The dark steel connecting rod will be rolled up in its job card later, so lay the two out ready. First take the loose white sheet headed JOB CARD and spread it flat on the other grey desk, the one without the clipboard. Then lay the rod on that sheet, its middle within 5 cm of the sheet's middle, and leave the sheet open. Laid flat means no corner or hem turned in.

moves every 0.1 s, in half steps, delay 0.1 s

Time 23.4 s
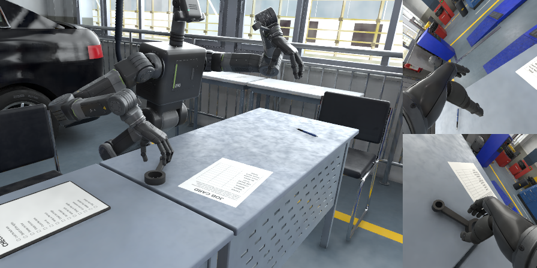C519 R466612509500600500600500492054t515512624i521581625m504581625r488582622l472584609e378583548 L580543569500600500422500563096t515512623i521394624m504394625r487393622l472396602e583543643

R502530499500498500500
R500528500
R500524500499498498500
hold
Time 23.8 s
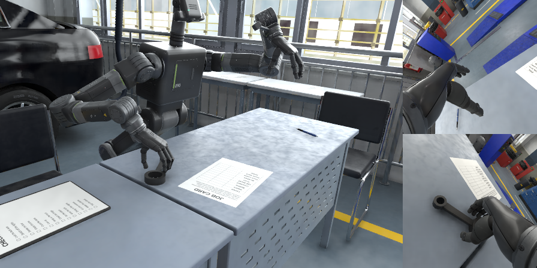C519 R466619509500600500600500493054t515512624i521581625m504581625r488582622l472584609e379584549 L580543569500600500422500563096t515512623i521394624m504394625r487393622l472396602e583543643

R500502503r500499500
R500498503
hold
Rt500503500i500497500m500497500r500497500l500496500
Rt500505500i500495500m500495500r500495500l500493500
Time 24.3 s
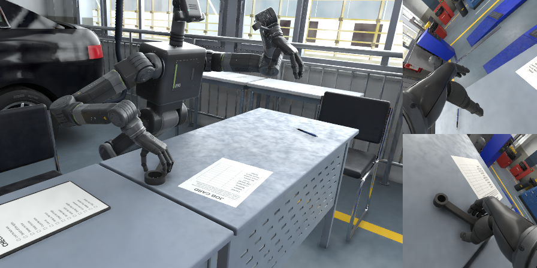C519 R467621509501600500600499494054t515512624i521581625m504581625r488582622l472584609e379585550 L580543569500600500422500563096t515512623i521394624m504394625r487393622l472396602e583543643

Rt500505500i500495500m500495500r500500499l500493500
Rt500504500i500495500m500495500r500502500l500500501
Rt500504500i500495500m500495500
Ri500495500m500495500l500502500
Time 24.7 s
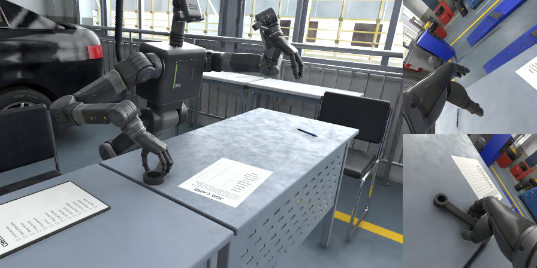C519 R467621509501600500600499494043t515517624i521575625m504576625r488581621l472579609e379585549 L580543569500600500422500563096t515512623i521394624m504394625r487393622l472396602e583543643

R501498502t500504500i500495500m500495500l500501500
Ri500495500m500495500l500501500
Rt500503500i500495500m500495500l500501500
Rt500503500i501500500m500495500l500501500 L500498503
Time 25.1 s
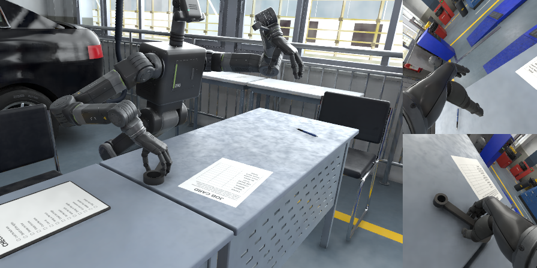C519 R467621509501600500600499494033t515521624i521569625m504569625r488582622l472582609e379585549 L580543569500600500422500563096t515512623i521394624m504394625r487393622l472396602e583543643

Rt500503500i500501500m500500499
Rt500503500m500501500
Rt500503500l500501500
Rt500503500
Rt500503500
Rt500503500l500501500
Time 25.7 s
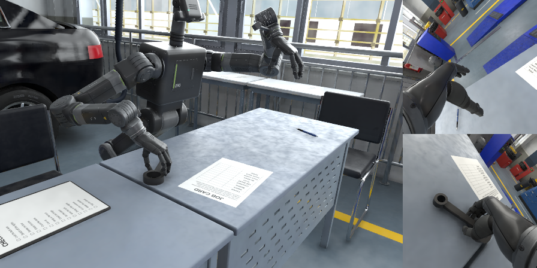C519 R467621509501600500600499494026t516528624i521569626m504568626r488582622l472584609e379585549 L580543569500600500422500563096t515512623i521394624m504394625r487393622l472396602e583543643

Rt499503500
Rt499503500
Rt500503500
hold
Rt500502500
Rt500502500
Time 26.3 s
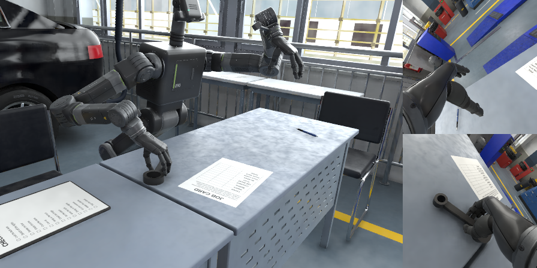C519 R467621509501600500600499494021t515533624i521569626m504568626r488582622l472585609e379585549 L580543569500600500422500563096t515512623i521394624m504394625r487393622l472396602e583543643

Rt500502500
Rt500502500
Rt500502500
Rt500502500
Rt500502500
Rt500502499i500497499m500498499r500499500l500501500
Rt501510496i500492498m500496498r500498500
Rt502518493i500489497m500494498r500497500l500499500
Rt502519492i499489497m500494498r500497500l500499500
R498494501r500497499
Rm500494498r500497499
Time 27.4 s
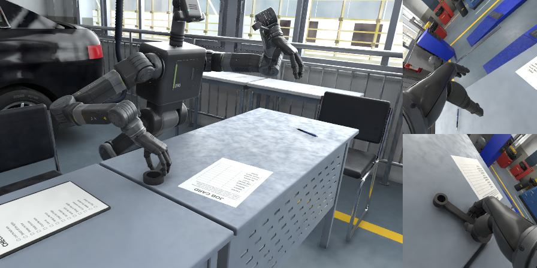C519 R467621509501600500600499494015t516537623i521567625m504567625r488579622l473584609e379585549 L580543569500600500422500563096t515512623i521394624m504394625r487393622l472396602e583543643

R500488500i500489497r500497500
R500478500
R501464502500500500500
R501456504
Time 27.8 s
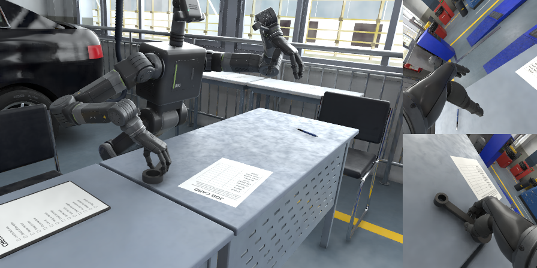C519 R466619508500600500600500493015t516538623i521568625m504567625r488577622l473584609e379584549 L580543569500600500422500563096t515512623i521394624m504394625r487393622l472396602e583543643

R501448504t501517493i500488497r500497500
R500450503
R498460501
R500472503
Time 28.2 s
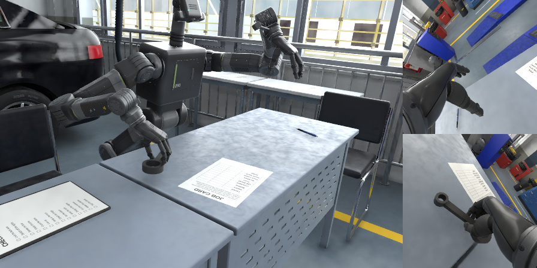C519 R466610508501600500600499494015t516537623i521568625m504567625r488576622l473584609e379582547 L580543569500600500422500563096t515512623i521394624m504394625r487393622l472396602e583543643

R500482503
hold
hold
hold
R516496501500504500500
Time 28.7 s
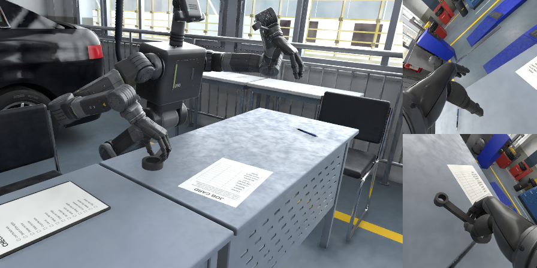C519 R466608508500600500600500494015t516537623i521568625m504567625r488576622l473584609e379581546 L580543569500600500422500563096t515512623i521394624m504394625r487393622l472396602e583543643

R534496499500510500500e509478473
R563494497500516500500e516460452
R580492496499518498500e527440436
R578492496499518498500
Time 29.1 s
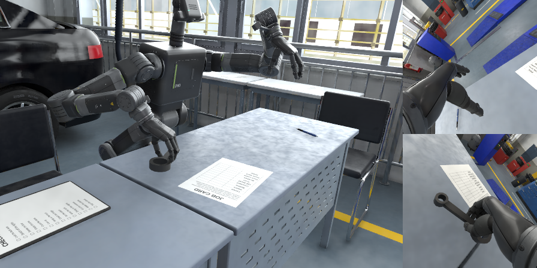C519 R476608508500600500599500486014t516538623i521567625m504566625r488576622l473584609e381577540 L580543569500600500422500563096t515512623i521394624m504394625r487393622l472396602e583543643

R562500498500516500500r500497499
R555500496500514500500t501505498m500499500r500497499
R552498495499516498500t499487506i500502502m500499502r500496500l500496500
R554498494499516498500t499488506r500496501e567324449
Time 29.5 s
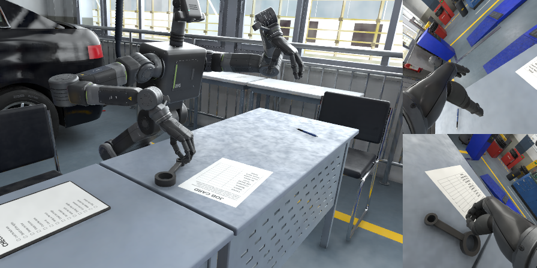C519 R489608506500600500597500475000t516550619i521560623m504561623r488572621l473584609e388560527 L580543569500600500422500563096t515512623i521394624m504394625r487393622l472396602e583543643

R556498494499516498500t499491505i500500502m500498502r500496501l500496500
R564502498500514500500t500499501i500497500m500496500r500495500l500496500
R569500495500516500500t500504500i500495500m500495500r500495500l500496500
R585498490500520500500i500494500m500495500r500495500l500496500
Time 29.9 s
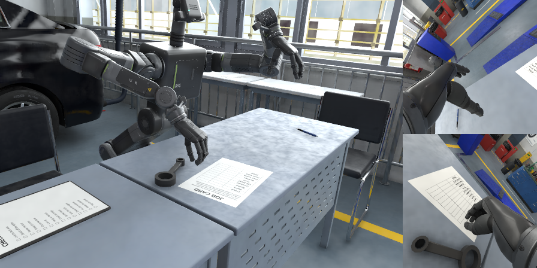C519 R501608505500600500593500464004t515540624i521559625m504558625r488566622l473578609e404529518 L580543569500600500422500563096t515512623i521394624m504394625r487393622l472396602e583543643

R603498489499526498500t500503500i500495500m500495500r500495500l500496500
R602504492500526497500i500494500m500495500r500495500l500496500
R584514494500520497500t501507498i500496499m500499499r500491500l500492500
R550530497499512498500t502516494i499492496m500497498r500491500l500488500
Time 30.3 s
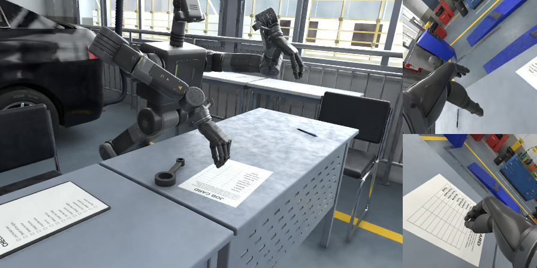C519 R521609503500600500586500449000t515542625i521553626m504552625r488559622l473573609e429521514 L580543569500600500422500562096t515512623i521394624m504394625r487393622l472396602e583543643

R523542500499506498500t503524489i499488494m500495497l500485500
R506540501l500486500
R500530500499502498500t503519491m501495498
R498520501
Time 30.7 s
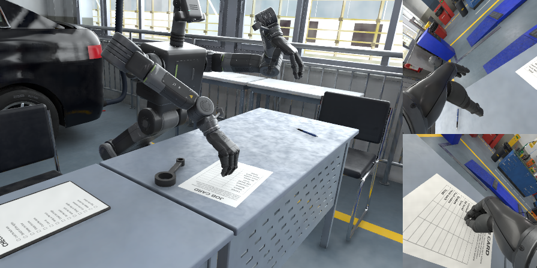C519 R526617502500600500584500446000t514548623i522554625m503551624r488551622l472555610e439525512 L580543569500600500422500563096t515512623i521394624m504394625r487393622l472396602e583543643

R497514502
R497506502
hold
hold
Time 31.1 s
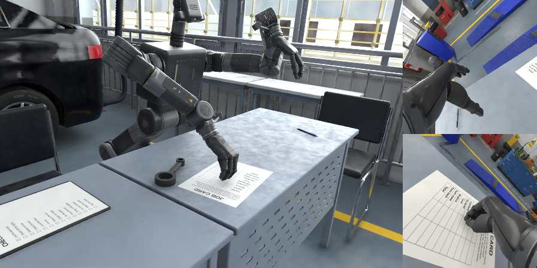C519 R526620502501600500584499446000t515548623i522554625m504551625r488551622l472553610e440527511 L580543569500600500422500563096t515512623i521394624m504394625r487393622l472396602e583543643

R500480503t503517492i498489495m500497498r500501500l500501500
R499460506t501502498i499500499m500507500r499509501l499508501
R489436509500498500500t500479502i499517501m500521501r499523501l499522501
R472428509498494501500t500467502i499524500m500526501r500526500l500523501
R437442510498488501500i499518500m500518500r501516499l501519499
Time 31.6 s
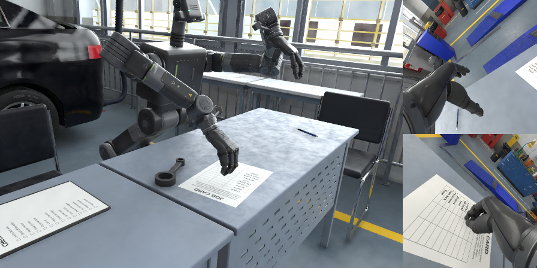C519 R525613503501600500584499446001t515544623i522559626m504560625r487562623l471563611e437523512 L580543569500600500422500563096t515512623i521394624m504394625r487393622l472396602e583543643

R405464515500482500500t500482500i500512499m500511500r501509499l501511498
R388482518501480502500
R391490519501480502500r500503500
R417496516501484502500
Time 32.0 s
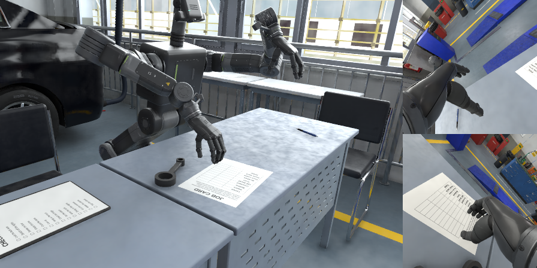C519 R508605505501600499590499455052t515514625i521580625m504581625r488581622l472583609e414523516 L580543569500600500422500563096t515512623i521394624m504394625r487393622l472396602e583543643

R446498512500488500500
R459498506500492503500e436582522
R462498506500494503500e439638529
R463496511501492502500e456668534
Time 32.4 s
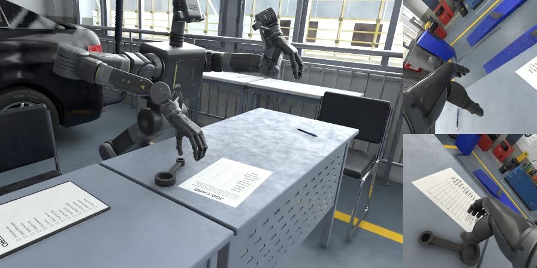C519 R494604507501600499593499464054t515512625i521581625m504582626r488582622l472584609e395538522 L580543569500600500422500562096t515512623i521394624m504394625r487393622l472396602e583543643

R459502512500490500500
R443516511500490503500
R442530510500490503500
R459534506
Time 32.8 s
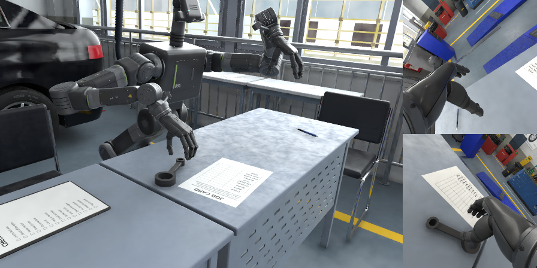C519 R486606509501600500595499470054t515512625i521581625m504582626r488582622l472584609e387570531 L580543569500600500422500563096t515512623i521394624m504394625r487393622l472396602e583543643

R481528502
R496514501
hold
hold
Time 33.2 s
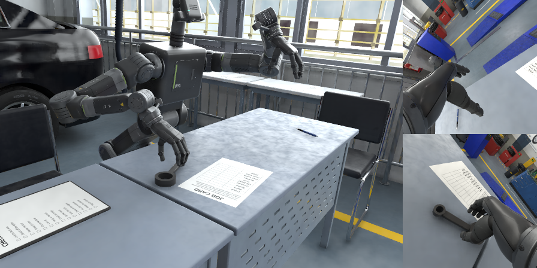C519 R480611509500600500596500473054t515512625i521581625m504582626r488582622l472584609e384577537 L580543569500600500422500563096t515512623i521394624m504394625r487393622l472396602e583543643

hold
R497508500
R495522496
R492530496500498500500
